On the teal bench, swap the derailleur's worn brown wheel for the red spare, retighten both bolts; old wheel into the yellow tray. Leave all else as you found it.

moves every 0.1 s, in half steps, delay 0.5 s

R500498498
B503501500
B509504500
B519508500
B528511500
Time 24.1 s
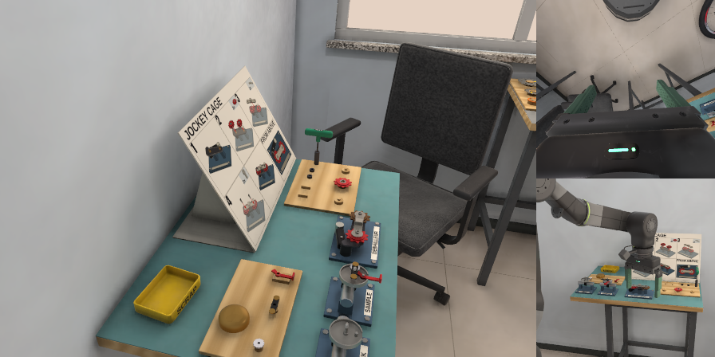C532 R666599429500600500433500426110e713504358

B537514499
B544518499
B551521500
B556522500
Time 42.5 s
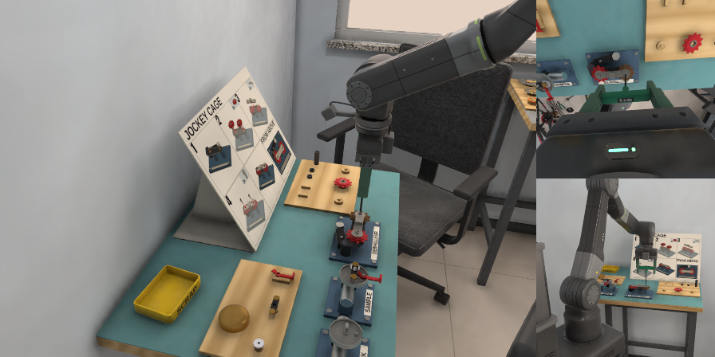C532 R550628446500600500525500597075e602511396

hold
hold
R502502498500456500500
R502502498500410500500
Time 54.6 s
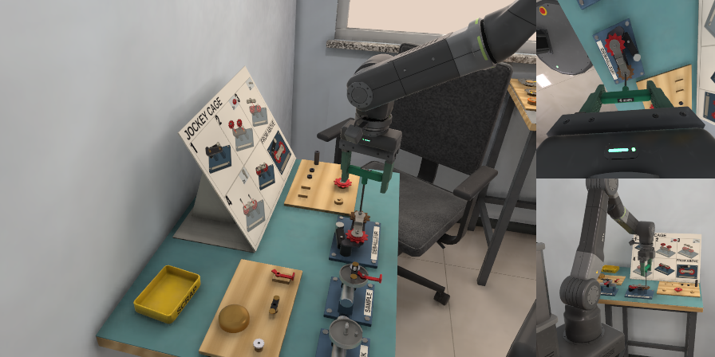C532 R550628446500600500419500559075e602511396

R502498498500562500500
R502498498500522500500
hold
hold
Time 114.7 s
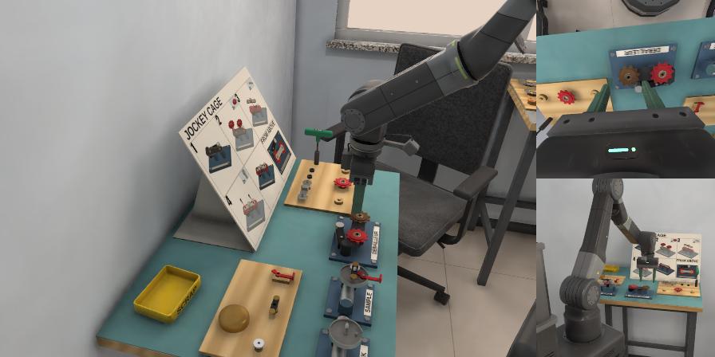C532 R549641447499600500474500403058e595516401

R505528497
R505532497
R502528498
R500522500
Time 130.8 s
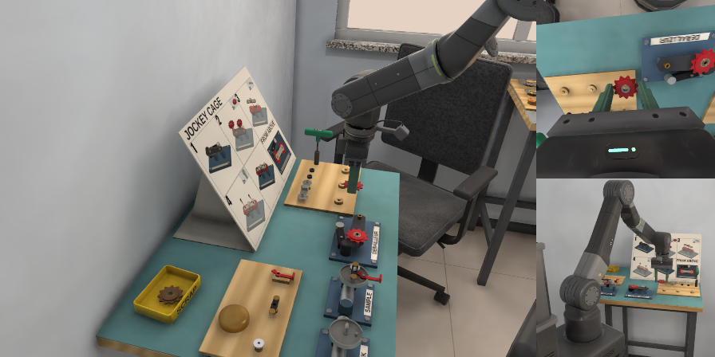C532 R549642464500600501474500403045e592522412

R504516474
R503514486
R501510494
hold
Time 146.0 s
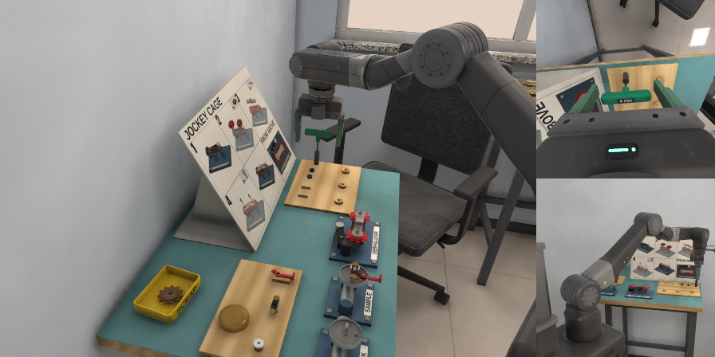C532 R534641520500600499597500475100e579557443

R500498498500500500490
R502498498500500500490
hold
hold
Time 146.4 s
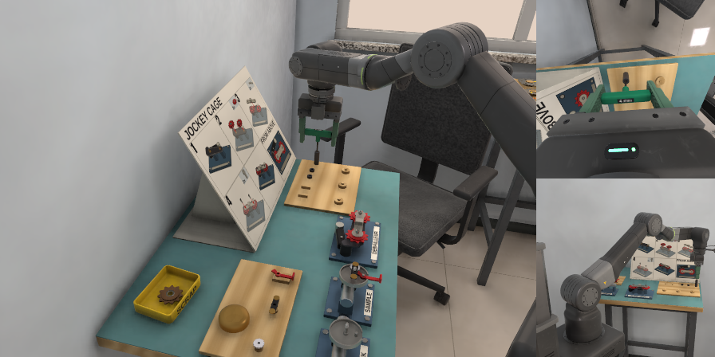C532 R533641520500600499597500475075e579557443

hold
hold
hold
hold
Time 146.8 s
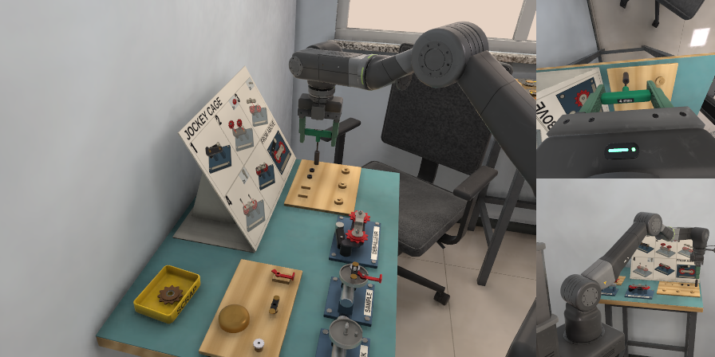C532 R534641520500600500597500475075e579557443

R500476498
R500454498
R500444498
R501448496
R502456490500496500500
R505464477500492500500
R512474447500490500500
R518480418500490500500
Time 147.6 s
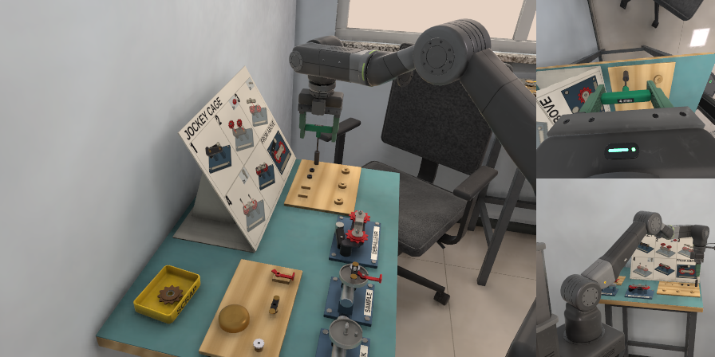C532 R534636520500600500597500475075e580555442

R524486401500488500500
R525492397498488500500
R523496395498488500500
R525496395500488500500
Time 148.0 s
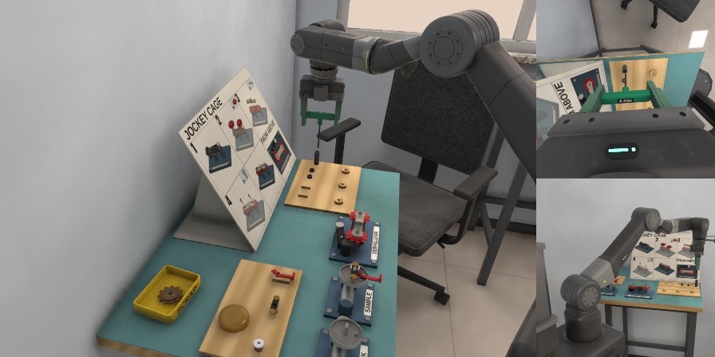C532 R534627518500600500597500478075e582550440

R525496397500490500500
R525496399498490500500
R522496402498488500500
R520496408500488500500
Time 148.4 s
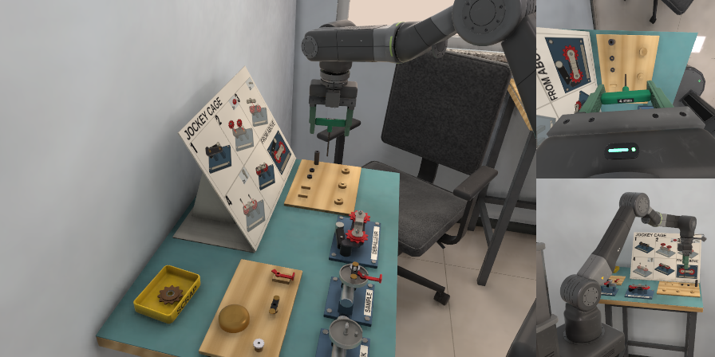C532 R539624498500600500599500486075e588533426

R520496418500488500500
R518496428498488500500
R515496440498488500500
R514498448500488500500
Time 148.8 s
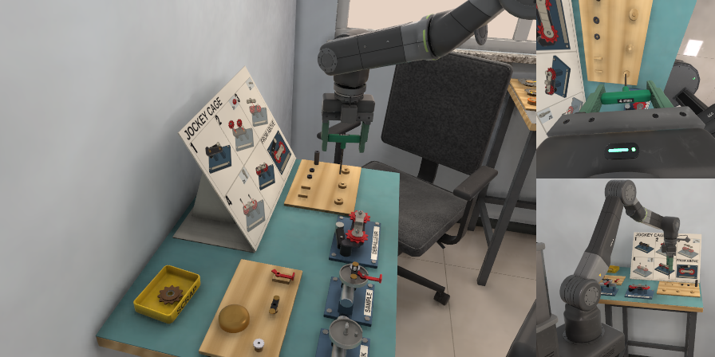C532 R544624475500600500600500495075e594520412

R512498457500488500500
R509498467500490500500
R505498479500494500500
R503498486
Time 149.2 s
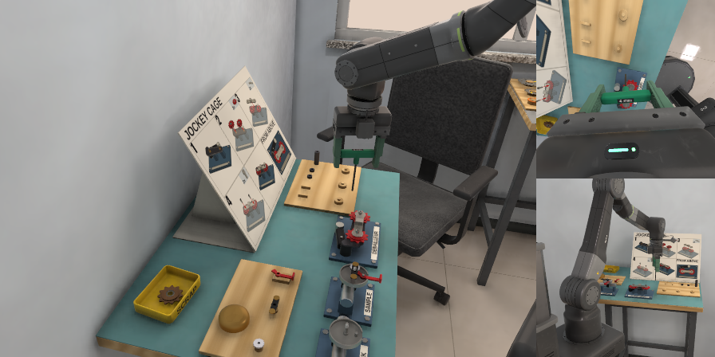C532 R548623457500600500600500504075e601513401

R504498493
hold
hold
hold
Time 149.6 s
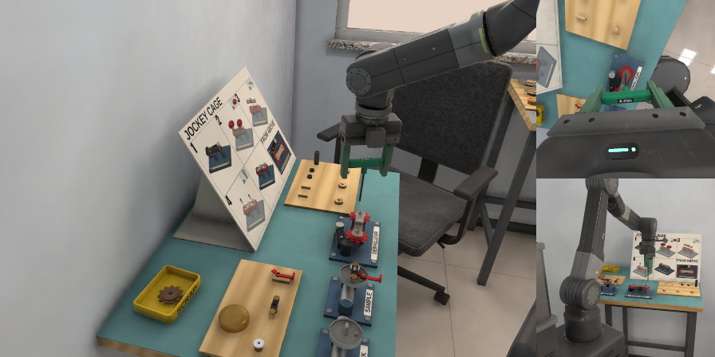C532 R550623448500600500599500513075e604510396

R502508498
R503520497
R502520498
R502516500
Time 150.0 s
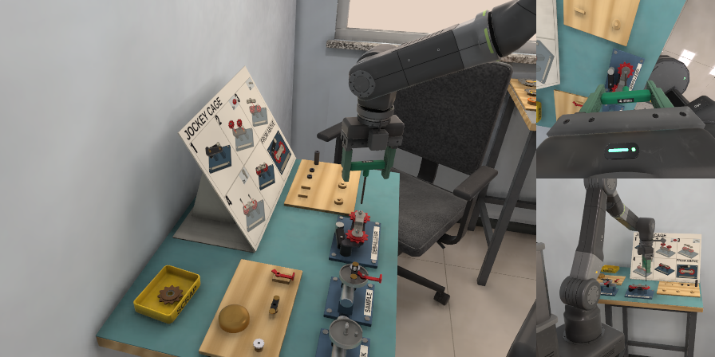C532 R550623446500600500599500514075e605510395

R502514498
R500512498
R500506498
R502502498
hold
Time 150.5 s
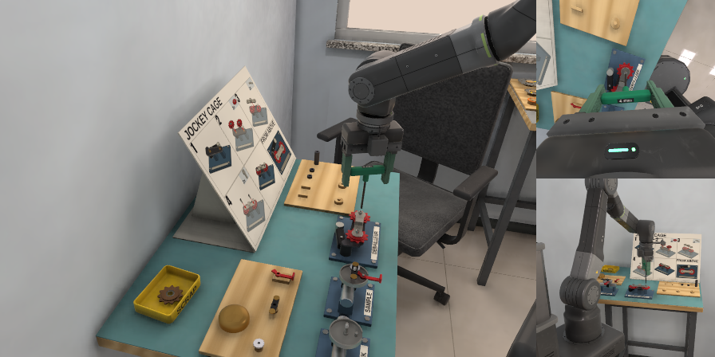C532 R550626446500600500599500514075e603511395

hold
R502502498500544500500
R502502498500588500500
R502502498500604500500
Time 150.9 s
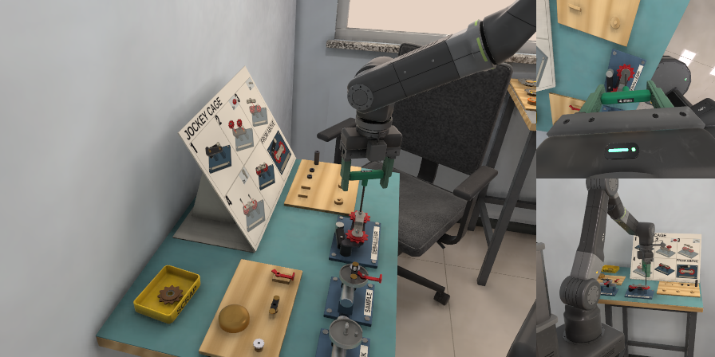C532 R550629446500600500599500514075e602511396

R502502500498606500500
R502502500498606500500
R502502498500606498500
R502502498500606498500
R502502498500608500500
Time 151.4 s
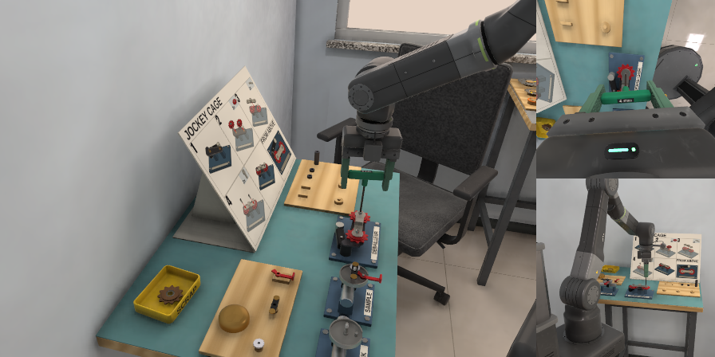C532 R550629446499600500598501482075e602511396

R502500498500608500500
R502500498500606500500
R502500498500606500500
R502500498500606500500
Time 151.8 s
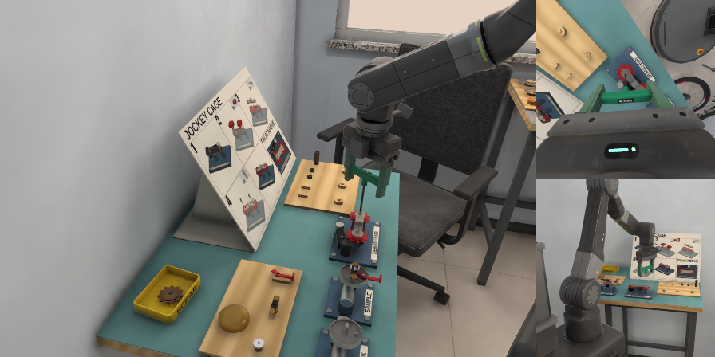C532 R550629446500600500555500417075e602511396

R502500498500604500500
R502500498498604500500
R502500498498606500500
R502500498500606500500
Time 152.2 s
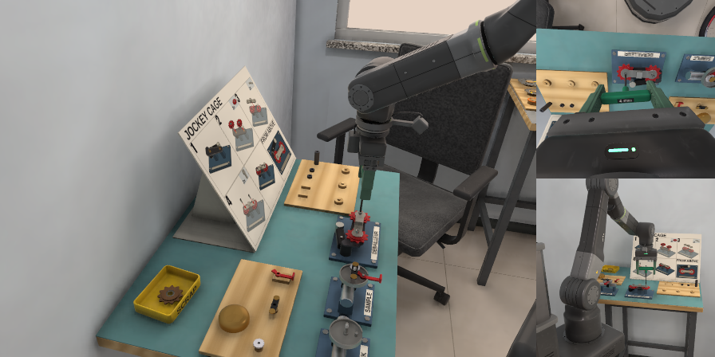C532 R550629446500600500478500403075e602511396

R502500498500604500500
R502500498500604500500
R502500498500606500500
R502500498500606500500
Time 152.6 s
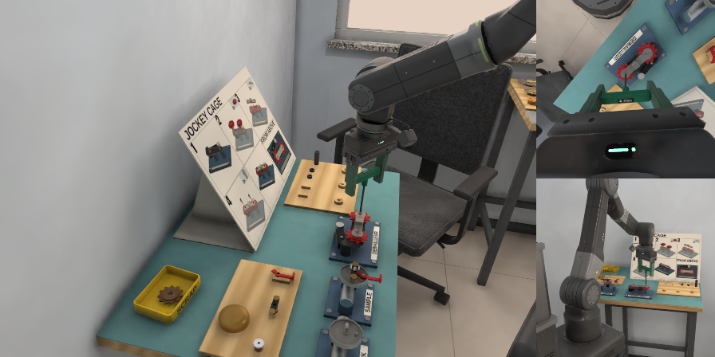C532 R550629446500600500414500448075e602511396

R502500498500606500500
R502500498500606500500
R502500498500604500500
R502500498500604500500
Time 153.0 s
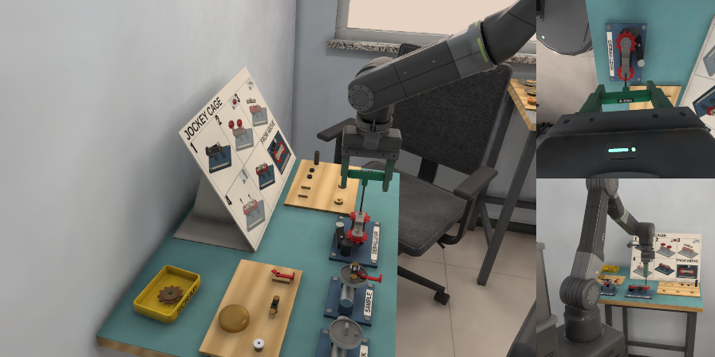C532 R550629446500600500403500526075e602511396

R502500498500606500500
R502498498500598500500
R502494500498560500500
R502488500498514498500
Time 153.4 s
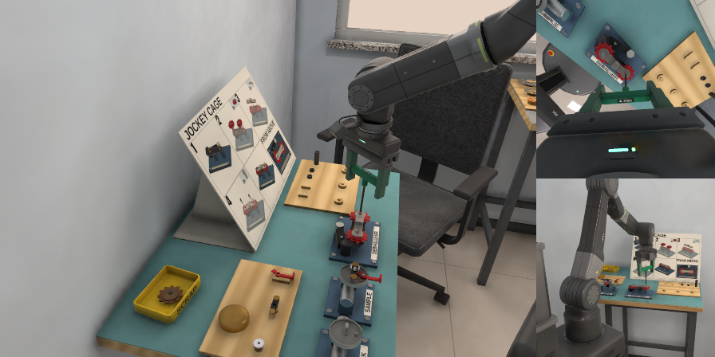C532 R550629446500600500452500588075e602511396

R502488498500458498500
R500492498502414500500
R500498498500396502500
R500500500498394502500
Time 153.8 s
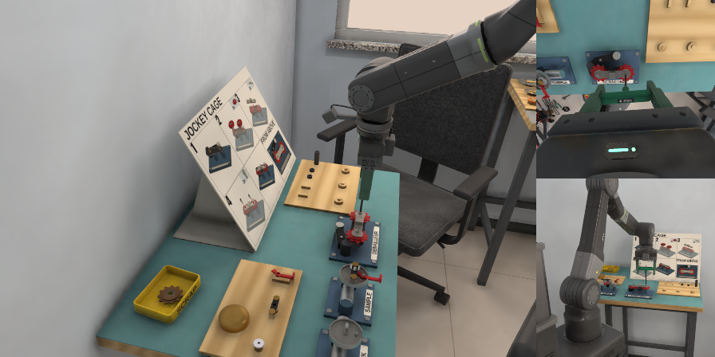C532 R550629446500600500528500596075e602511396

R502498500500394500500
R502498500500392500500
R502498498500392500500
R502500498500394500500
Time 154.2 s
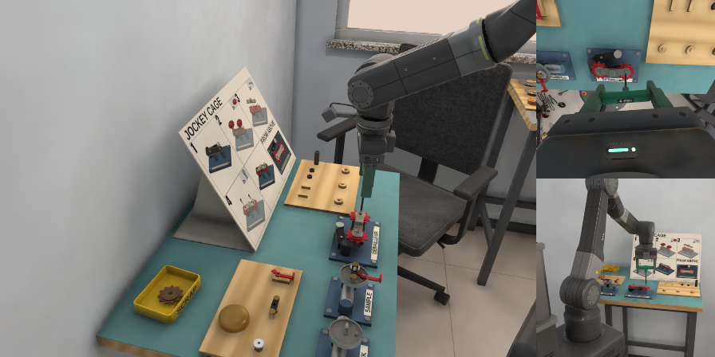C532 R551627446501600500503500600075e602511396

R500498498500394500500
R500498498498392500500
R502498500498392500500
R502498500500394502500
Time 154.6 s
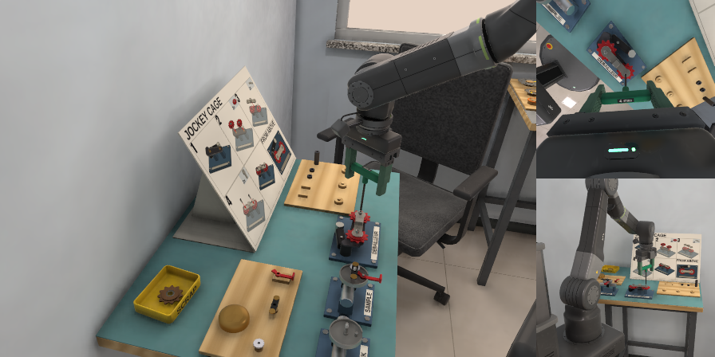C532 R550627446500600500429500571075e602511396

R502498498500394502500
R502498498500392500500
R502500498500392500500
R500500498500394500500
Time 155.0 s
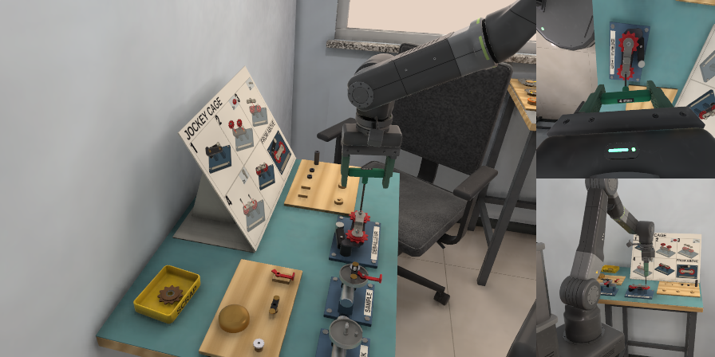C532 R550627446500600500400501497075e602511396

R502498500500394500500
R502498500500392500500
R502498498500392500500
R500498498500394500500
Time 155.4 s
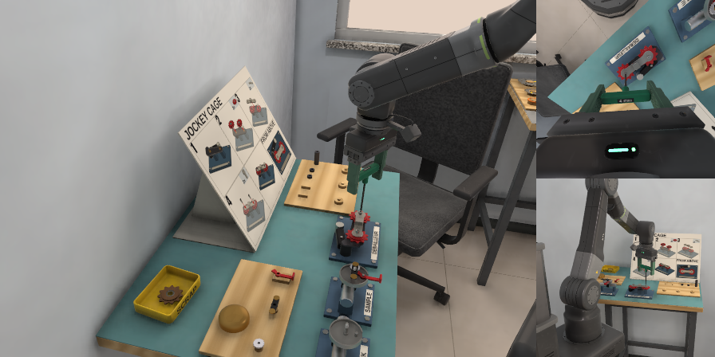C532 R550627446500600500434500425075e603511396

R502498498500394502500
R502498498500392502500
R502498498500392500500
R500500500500392500500
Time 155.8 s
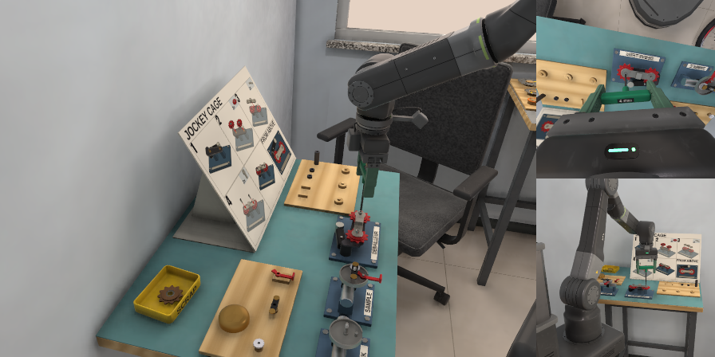C532 R550627446500600500510500400075e602511396

R502500500500394500500
R502498498500402500500
R502498498500438500500
R502498498500478502500
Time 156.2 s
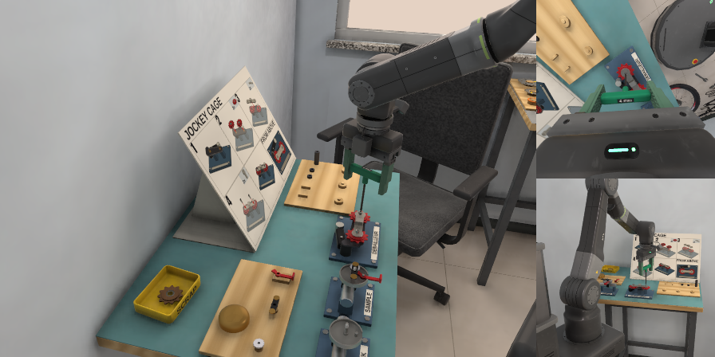C532 R551627446500600500579500439075e603511396

hold
R502498500500500500500
hold
R500500498
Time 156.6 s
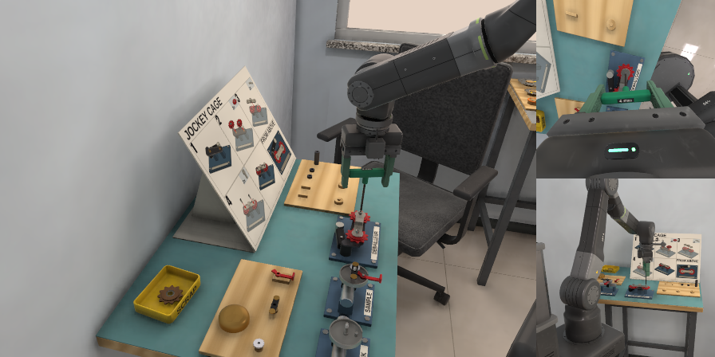C532 R550628446500600500599500514075e602511396

R500506498
R502512500
R502510500
hold
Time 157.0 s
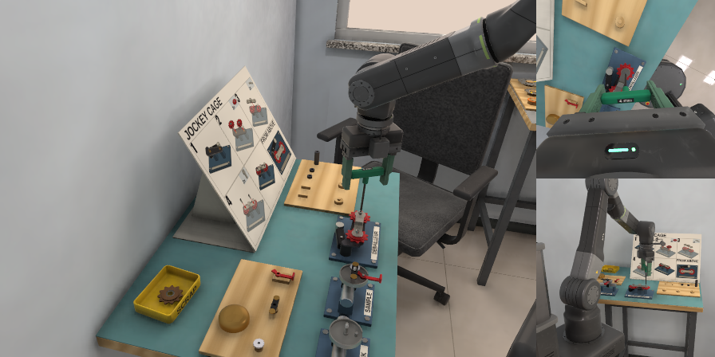C532 R551627446500600500597500523075e603511396

hold
R502502498500544500500
R502502498500590500500
R502502498500608498500
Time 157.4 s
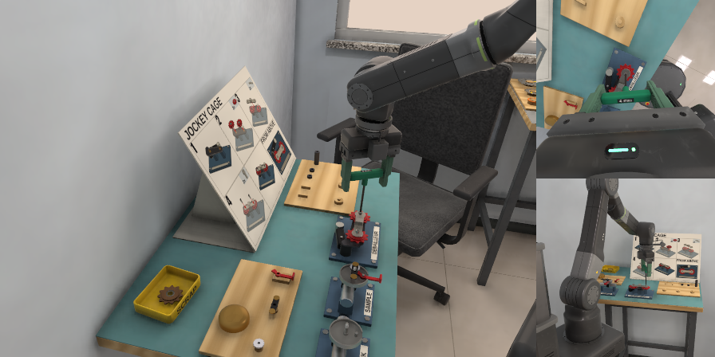C532 R550629446500600500597500523075e602511396

R502502500500608498500
R502502500500608500500
R502502498500608500500
R502502498500608498500
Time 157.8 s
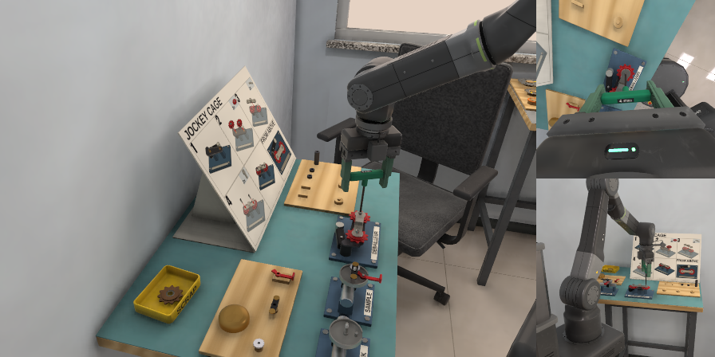C532 R550629446500600500599500511075e602511396

R502502498500610498500
R502502498500610500500
R502502498500608500500
R502502500500608500500
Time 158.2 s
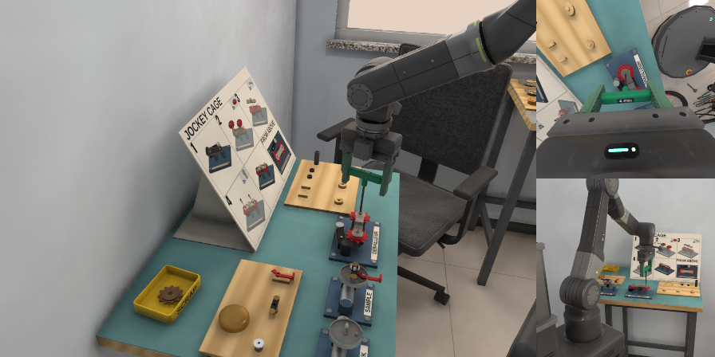C532 R550629446500600499576500435075e602511396

R502502500500608500500
R502502498500610500500
R502502498500610498500
R502502498500608498500
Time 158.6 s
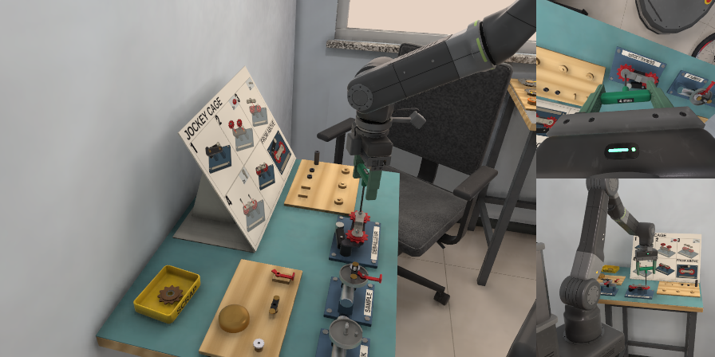C532 R550629446500600500504500400075e602511396

R502502498500608500500
R502502498502608500500
R502502498500608500500
R502502500500608500500
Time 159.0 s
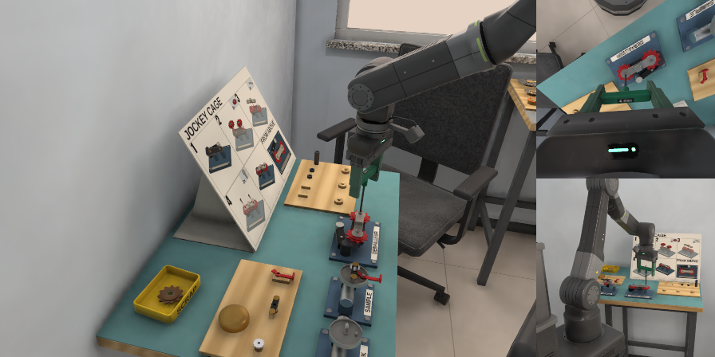C532 R550629446500600500430500429075e602511396

R502502500500610500500
R502502498500610500500
R502502498502608500500
R502502498502608498500
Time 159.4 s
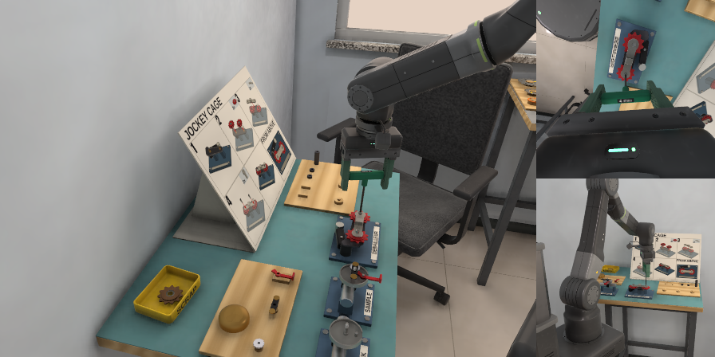C532 R550629446500600500400500502075e602511396

R502502500500610498500
R502502500500610500500
R502500498500600500500
R502494498502562500500
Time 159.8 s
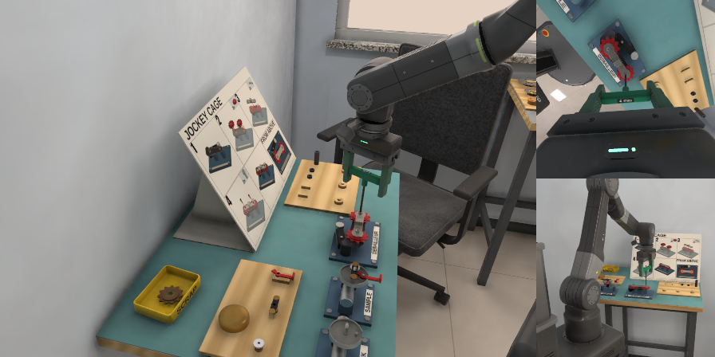C532 R550629446500600500433500575075e602511396

R502488498502516500500
R502488500500458500500
R502494500500414500500
R500500500500396500500
